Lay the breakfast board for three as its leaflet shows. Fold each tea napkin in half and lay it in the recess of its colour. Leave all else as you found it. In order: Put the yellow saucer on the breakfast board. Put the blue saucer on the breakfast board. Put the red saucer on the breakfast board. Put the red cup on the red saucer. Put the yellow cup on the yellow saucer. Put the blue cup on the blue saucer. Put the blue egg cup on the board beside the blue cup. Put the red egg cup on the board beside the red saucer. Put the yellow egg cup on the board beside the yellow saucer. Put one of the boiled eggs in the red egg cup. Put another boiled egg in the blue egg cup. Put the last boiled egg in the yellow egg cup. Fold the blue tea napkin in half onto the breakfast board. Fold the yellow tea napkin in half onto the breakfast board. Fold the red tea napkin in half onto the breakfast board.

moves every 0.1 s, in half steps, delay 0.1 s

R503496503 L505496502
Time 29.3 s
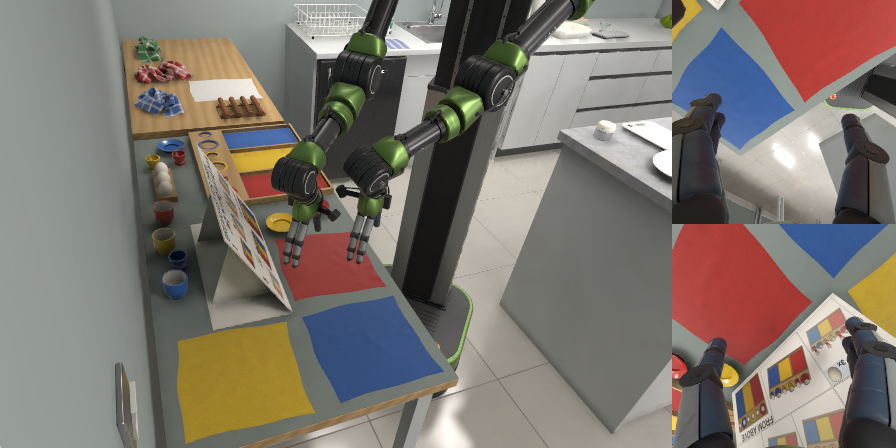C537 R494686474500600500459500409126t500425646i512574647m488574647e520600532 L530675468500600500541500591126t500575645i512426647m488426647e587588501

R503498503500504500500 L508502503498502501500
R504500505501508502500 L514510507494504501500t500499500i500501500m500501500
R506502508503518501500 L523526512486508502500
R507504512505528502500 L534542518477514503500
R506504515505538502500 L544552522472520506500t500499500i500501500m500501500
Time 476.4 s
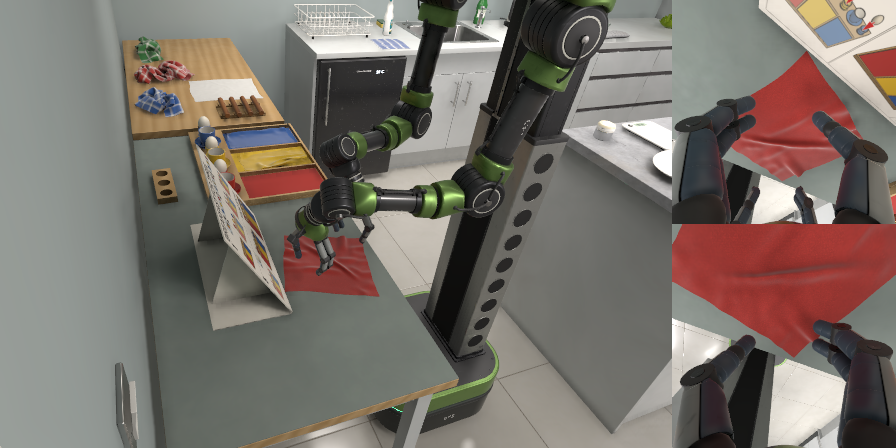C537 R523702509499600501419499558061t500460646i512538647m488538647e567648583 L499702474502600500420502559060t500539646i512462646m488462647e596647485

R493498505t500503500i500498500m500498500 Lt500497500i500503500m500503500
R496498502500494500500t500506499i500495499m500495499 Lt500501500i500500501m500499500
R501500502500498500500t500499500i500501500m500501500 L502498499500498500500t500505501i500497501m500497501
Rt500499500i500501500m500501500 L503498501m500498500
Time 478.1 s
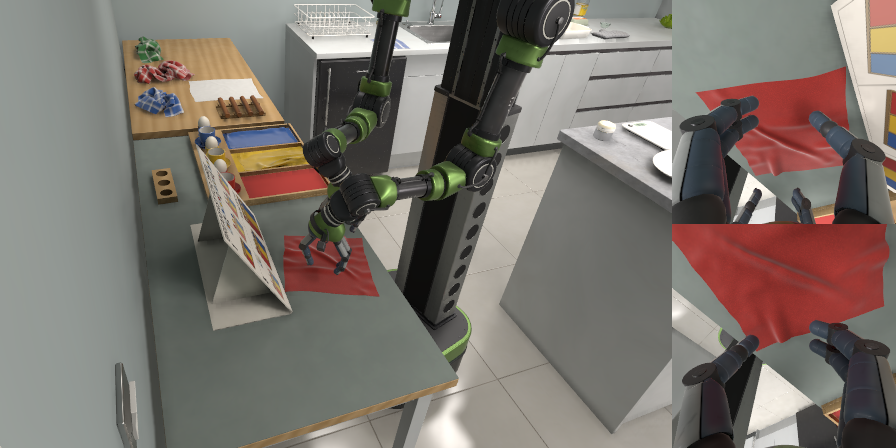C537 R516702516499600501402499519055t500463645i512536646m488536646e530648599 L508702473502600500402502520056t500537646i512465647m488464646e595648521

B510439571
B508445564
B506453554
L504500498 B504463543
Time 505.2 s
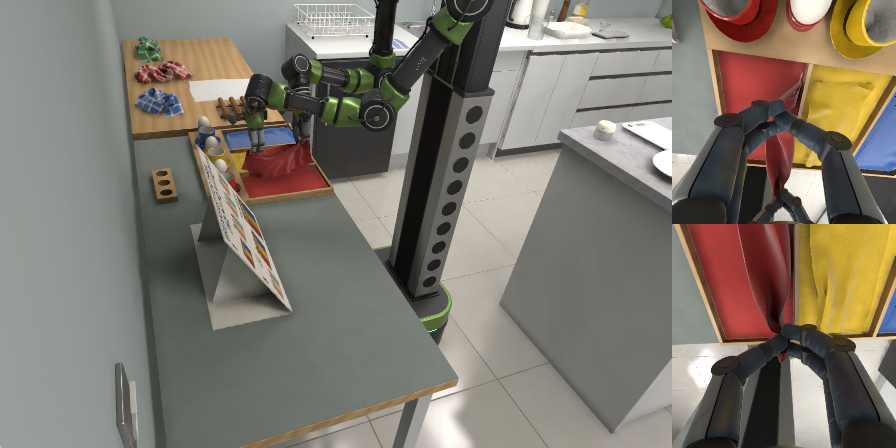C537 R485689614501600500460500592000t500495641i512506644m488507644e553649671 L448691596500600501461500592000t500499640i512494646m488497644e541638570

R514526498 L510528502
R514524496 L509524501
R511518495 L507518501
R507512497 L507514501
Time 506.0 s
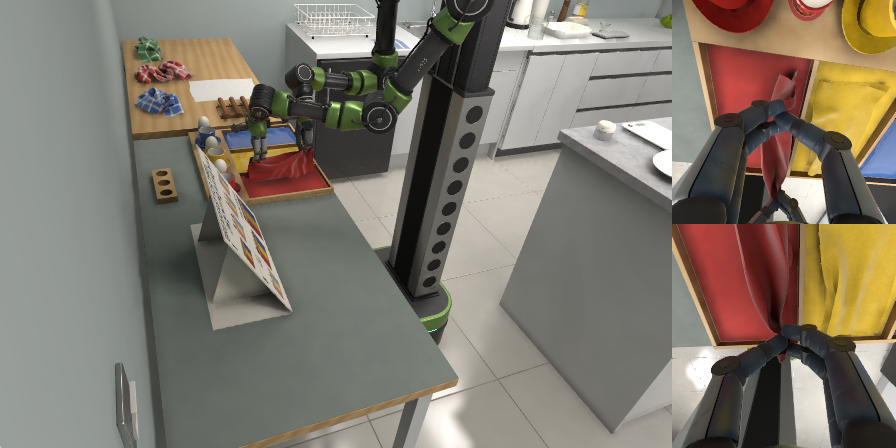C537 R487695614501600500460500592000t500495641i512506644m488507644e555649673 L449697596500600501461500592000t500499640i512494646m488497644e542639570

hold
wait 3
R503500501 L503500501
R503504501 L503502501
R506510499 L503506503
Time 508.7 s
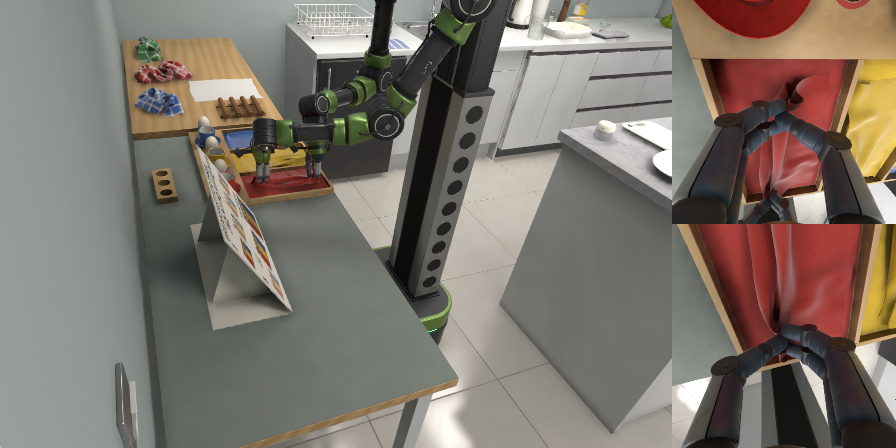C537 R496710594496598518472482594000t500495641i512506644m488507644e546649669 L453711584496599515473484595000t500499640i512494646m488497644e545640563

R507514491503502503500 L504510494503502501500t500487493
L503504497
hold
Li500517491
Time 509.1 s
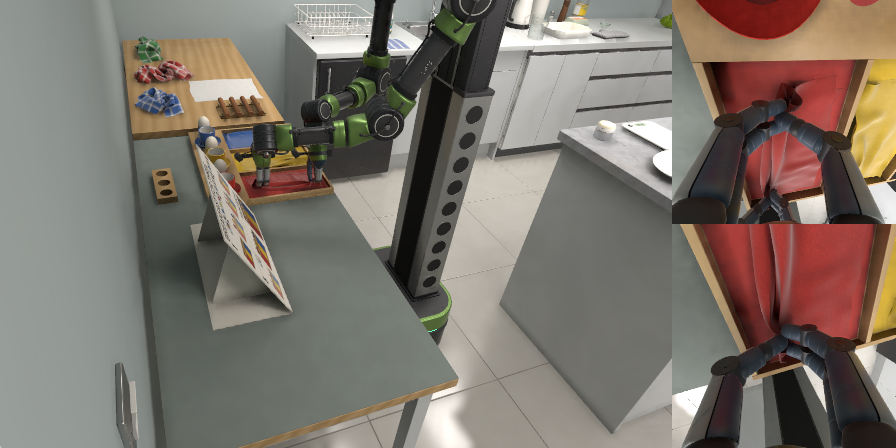C537 R497713592495598520474479594000t500495641i512506644m488507644e546649668 L454713583496599517474483595000t500499640i512494646m488497644e545640562

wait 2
R504500498497498499500 L503502497497498499500
R504502498497496497500 L504506494493496499500
R506504498492494497500 L505508491488494497500
R504506498490494498500 L504510489485490496500
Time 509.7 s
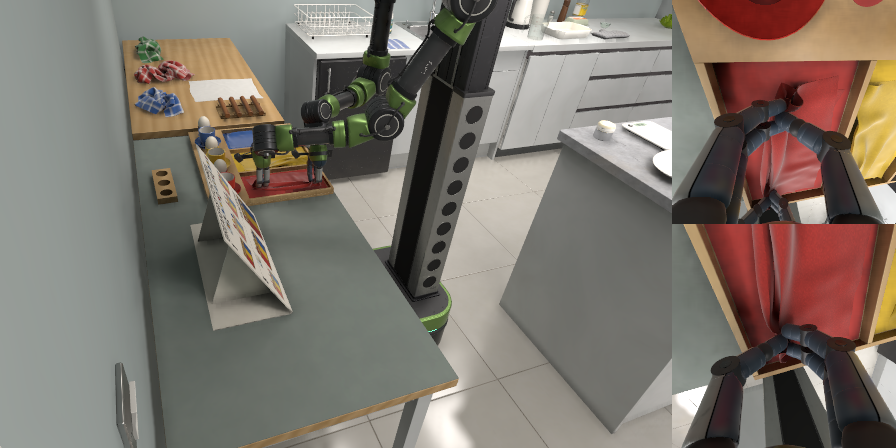C537 R497713592495598519472481594000t500495641i512506644m488507644e546649668 L454713582496599515473485595000t500499640i512494646m488497644e545640562

R506506498488494497500 L504512489482488495500
R504506498485494496500 L504512489482488495500t500487492
R504508498485494496500 L503510492485490496500
R503508501487496495500 L502508495488492497500i500516491
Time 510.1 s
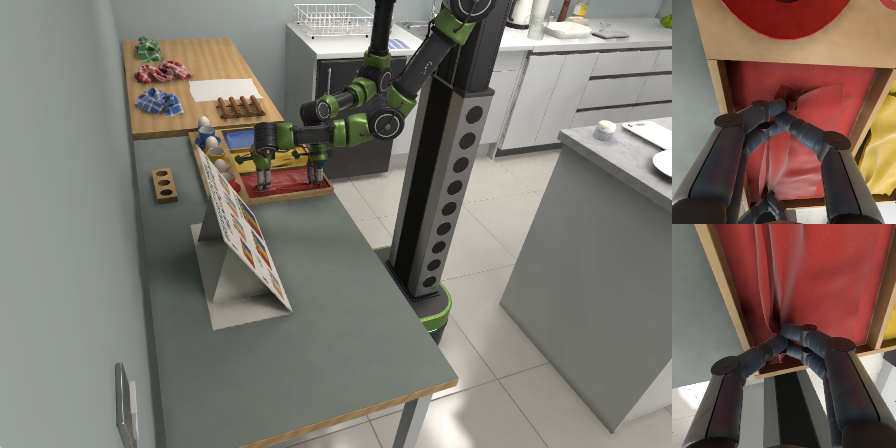C537 R498714591497599512469488594000t500495641i512506644m488507644e547649670 L454715580499600505467495594000t500499640i512494646m488497644e545640563

R501506502489496496500 L504504494490496498500t500493496i500512494m500508496
R501502502492498497500 L506504493495498498500t500505502i500502498m500499500
Rt500510496i500491496m500490496 L507504491t500514505i500495501m500492502
R502500499t500499501i500501500m500499500 L507504491t500515506i500493501m500491503
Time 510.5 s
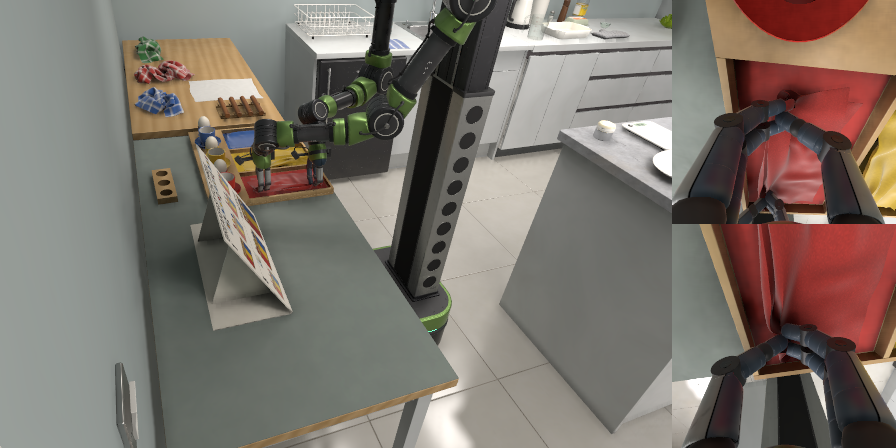C537 R498715592499600506467494594000t500495641i512506644m488507644e548649671 L455716579500600500465500593000t500501641i512493646m488495645e545640564

R502500499t500491504i500507502m500506502 L505502491t500517505i500492501m500490502
Rt500488504i500509502m500509502 L506502493t500514503i500491501m500492501
R501500502t500488504i500509502m500509502 L506502493t500514502i500493500m500491501
Rt500493501m500506501 L505504496t500513502i500496500
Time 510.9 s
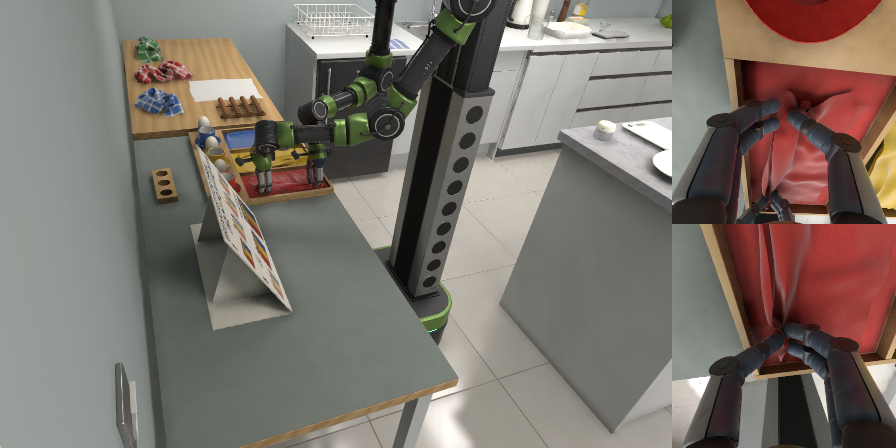C537 R498715591499600505467495594005t500488645i512511646m488511646e548649671 L455716578500600500464500593011t500514645i512486647m488487646e546640563

Rm500503500 L505504496t500512501i500497500
L505504496t500511501i500497500m500497500
Lt500508501
L506504498
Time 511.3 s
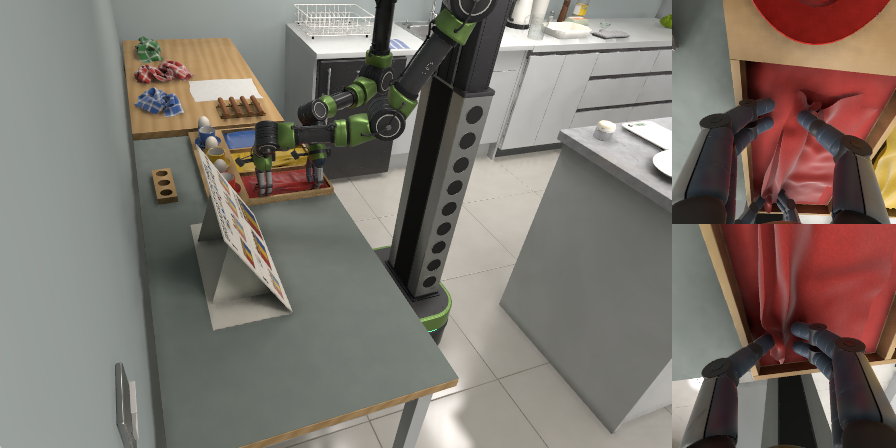C537 R498715592499600505467495594018t500482646i512516647m488517647e548649671 L456716577500600501464499593028t500526645i512481646m488481647e546641563

Lt500503501
R501498502 L506502499t500501501
Lt500500501
Lt500499501
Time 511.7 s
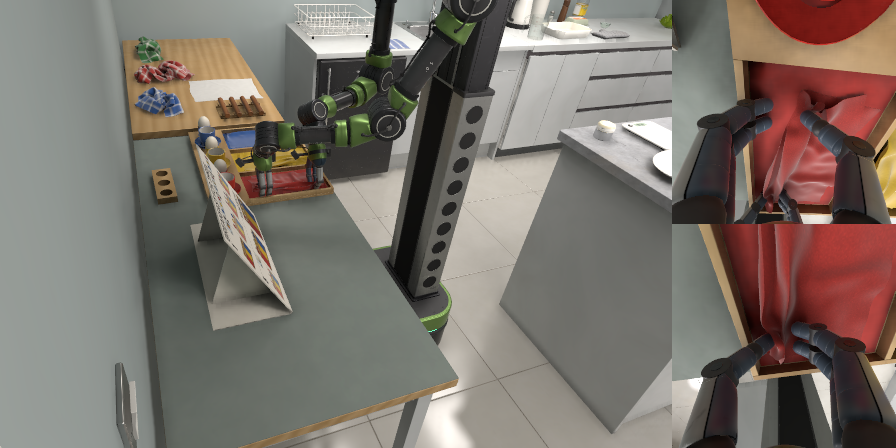C537 R498715592499600505467495594018t500482646i512516647m488517647e548649671 L456716576500600501464499593030t500527646i512480646m488480647e546641563

L504504500t500498501
Lt500497500
Lt500496500
Lt500496500
Lt500496500
Lt500496499
hold
Lt500497499
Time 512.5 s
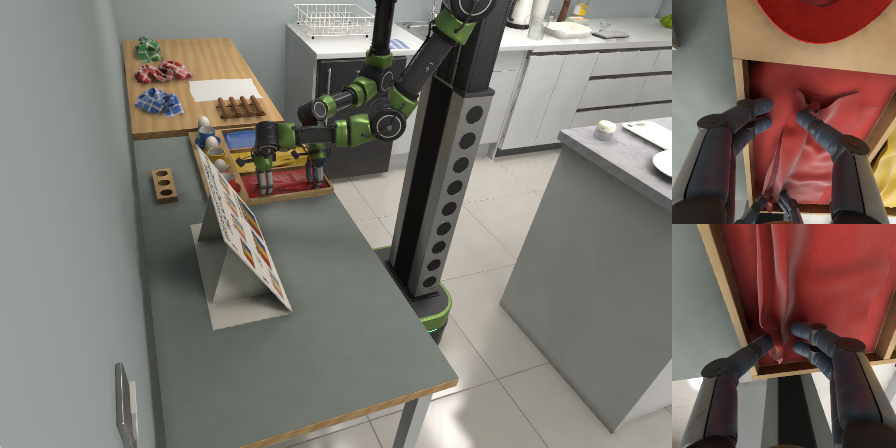C537 R498715592499600505467495594018t500482646i512516647m488517647e548649671 L456716576500600501464499593024t500521645i512480646m488480647e546641563

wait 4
Lt500500501
hold
R502496499t500497500i500504500m500503500 L503500501t500503501i500498500m500498500
R502490499497500499500 L503494501t500504500
R503484501496500500500t500494500i500507500m500507500 L503484501t500509500i500494500m500495500
R502476504495500498500t500494500i500506500m500506500 L503476501t500509500
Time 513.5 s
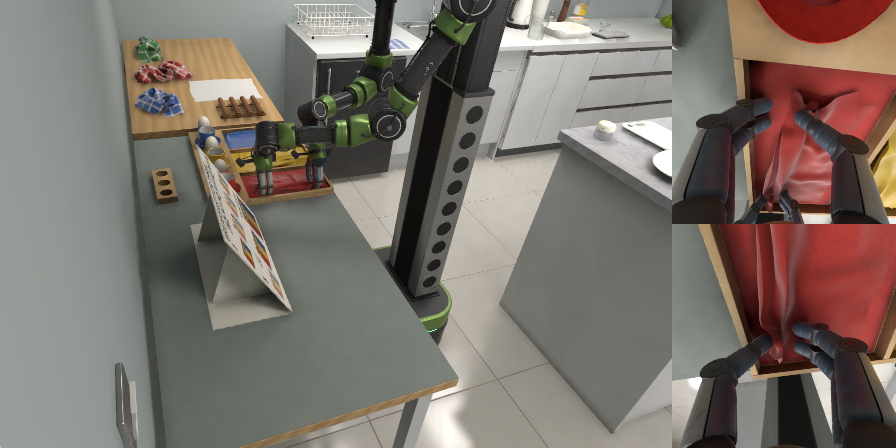C537 R498715592499600505467495594023t500479646i512520647m488519647e549649671 L456715576501600501464500593027t500522646i512478646m488478647e547641563

R501468506495498498500t500494500i500506500m500506500 L502464504t500507500i500494500m500494500
R499458507495498498500t500492500i500508500m500508500 L502456506t500505500i500494500m500494500
R496448511495496498500t500494500 L501446508
R493438514497494499500 L501438513
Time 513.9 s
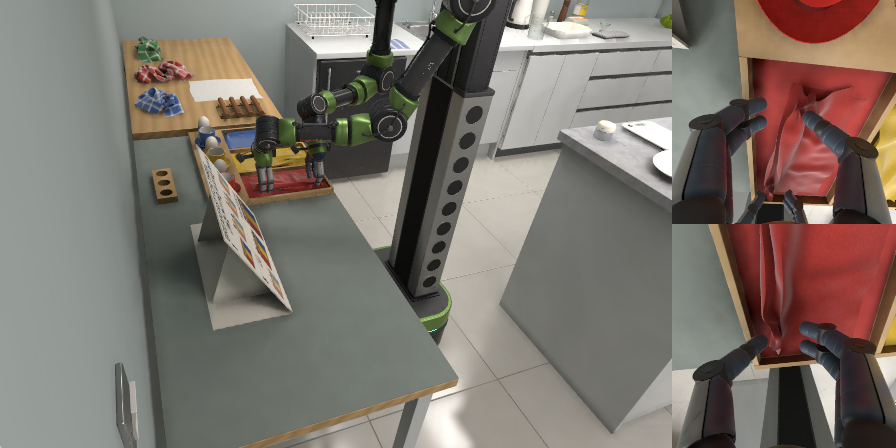C537 R498709593500600501466499594040t500471646i512528647m488527647e550649672 L456710577500600501464500593042t500531646i512471647m488472647e548642563

R490434517 L499434518
R487438521 L499434522
R489450520500498500500 L498446520
L499466513
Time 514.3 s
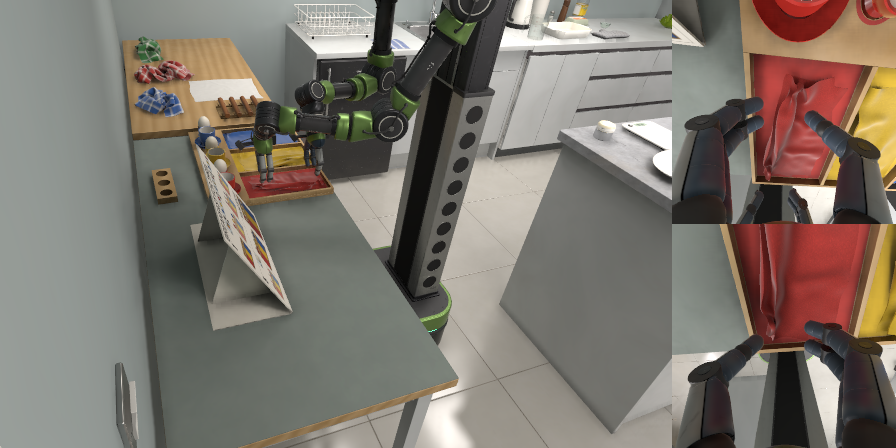C537 R496699595501600500464500593045t500468646i512531647m488530647e550649672 L456699580500600500464500593045t500532646i512470647m488470647e548642564

R499486507
hold
L500498500
hold
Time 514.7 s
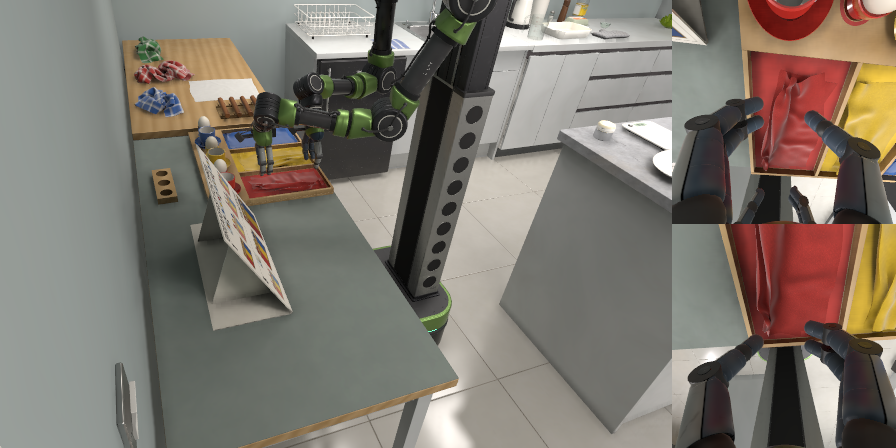C537 R495696597501600500463500593045t500468646i512531647m488530647e551649672 L455697581501600500464500593045t500532646i512470647m488470647e548642564

Rt500501500i500499500m500499500 Lt500499500m500501500
R502502504 L497502503498498501500i500501500
R502506510t500503500i500497500m500497500 L494506507496496500500t500496500i500503500m500504500
R500516520t500504499i500496499m500497499 L487514514492490497500t500497499m500503499
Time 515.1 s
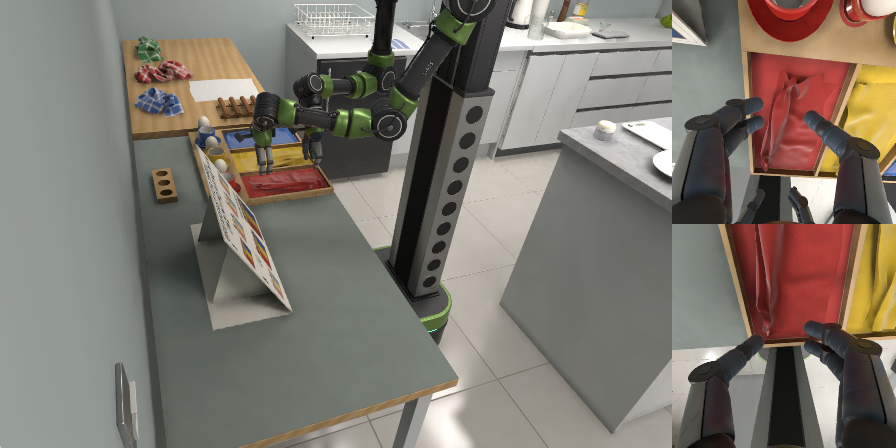C537 R495697597501600500463500593043t500469646i512530647m488529647e551649673 L455697581500600500464500593043t500531646i512470647m488471647e547641565

R499522529t500503500i500497500m500497500 L479522522489486496500t500490497i500508498m500508498
R495530535503500501500t500504499i500497499m500497499 L472526525487484495500t500495500i500505500m500505500
R496532537t500509498i500493499m500493499 L470530526486482493500i500504501
R496534537t500501500i500499500m500499500 L473532523486484493500t500498502i500503501m500503501
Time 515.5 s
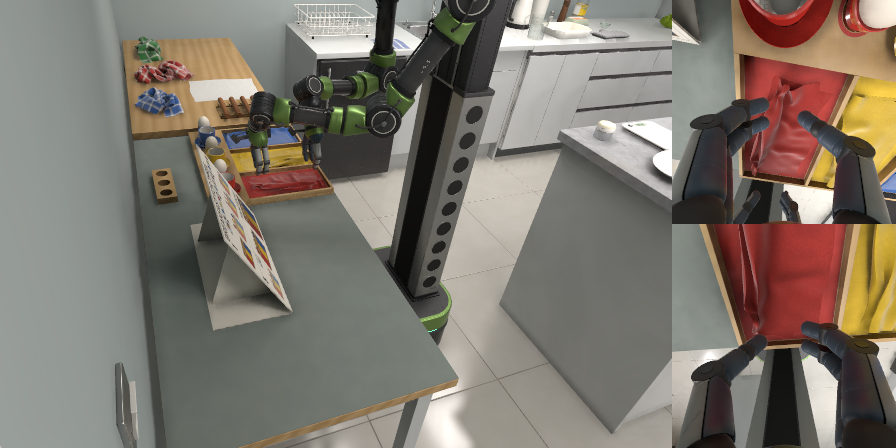C537 R494701602500600501463499593033t500475645i512525646m488525646e553649674 L451701585504600493456508590030t500524645i512476646m488477646e542639567

R499534533503500501500t500506499i500495499m500495499 L476532519487484495500t500496500i500504500m500504500
R500534526t500499501i500499501m500499501 L480532515489486496500t500495500i500506500m500505500
R500532520t500502500i500498500m500498500 L485532511489488496500t500495499i500504499m500504499
R500532515t500499501i500499501m500500501 L489530509491490495500t500488496i500510497m500509497
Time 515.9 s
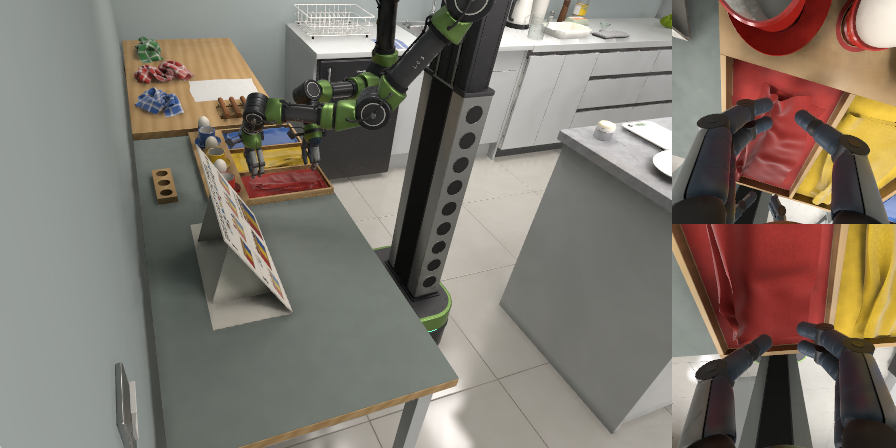C537 R494707607500600502463498593027t500478645i512522646m488522646e555648675 L447707587509599487449516585021t500519645i512481647m488482646e536635570

R501528513t500502500i500498500m500498500 L490528507492492497500t500499500i500501500m500501500
R501524508t500500501i500499500m500499500 L492522506495494498500t500496499i500504499m500503499
R502518506501500502500t500503499i500498499m500498499 L495516504495494498500t500503502i500499501m500499501
R502510504t500499500i500500501m500499500 L499510503t500498500i500501500m500501500
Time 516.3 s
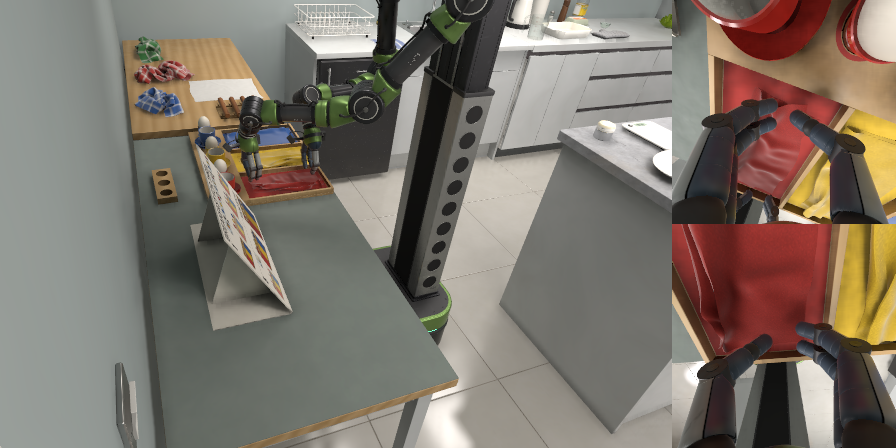C537 R493711609500600502463498593025t500479645i512521646m488521646e556648676 L445711588512598484446520582012t500514644i512485645m488485645e531632572

Ri500500501 L501504502t500502501i500500501m500499501
Rm500500501 Lt500498499i500502500m500501500
Lt500502501i500500501m500500501
Ri500500499 Lt500498500i500501500m500501500
Lt500494499i500504499m500504499
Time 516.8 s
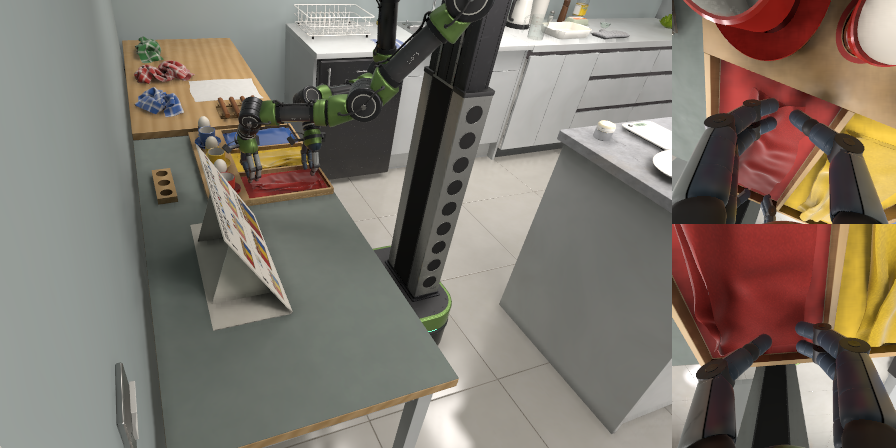C537 R493712609499600502463498593026t500478645i512521647m488521647e556648676 L445712589512598483445521581012t500515645i512486646m488485646e531631572

L502502499t500501500i500499500m500500501
R502502499 L502506499t500503501m500499501
R504504498 L501512497
R502506499 L501514497m500499500
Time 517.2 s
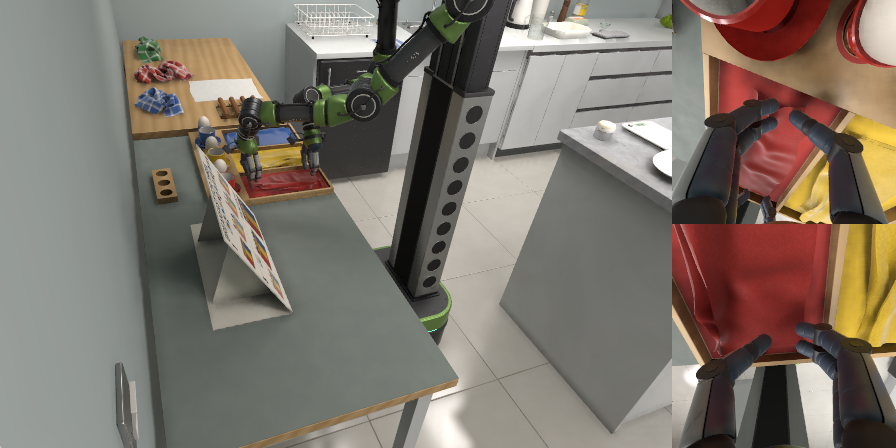C537 R493712609500600502463498593026t500478645i512521646m488521647e556648676 L445713588512598483445521581013t500515645i512485646m488486647e530631572

R502506499 L502514499
R502508499 L503514501
R502508499 L503512501
R502506499 L503510501
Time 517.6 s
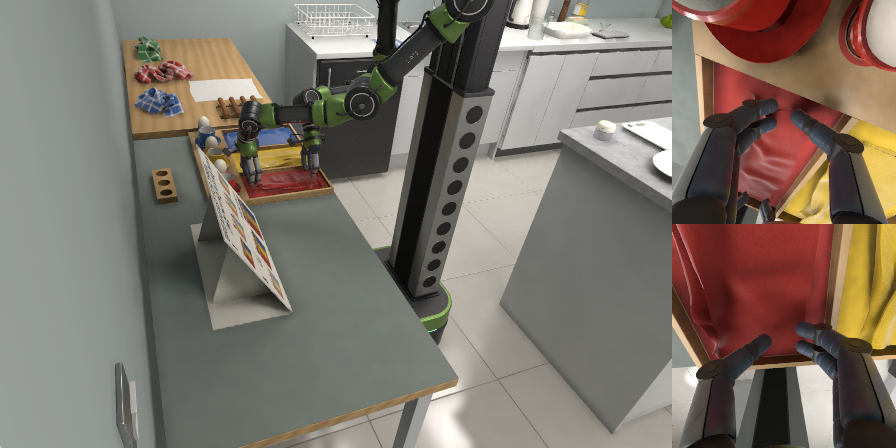C537 R493714609499600502463498593026t500478645i512521646m488521647e556648676 L444715588512598483445521581013t500515645i512485646m488485647e529630572

R502506499 L503508501
Lt500502501
R502506499 Lt500505501i500498500m500498500
R502506499 L504504500503500501500
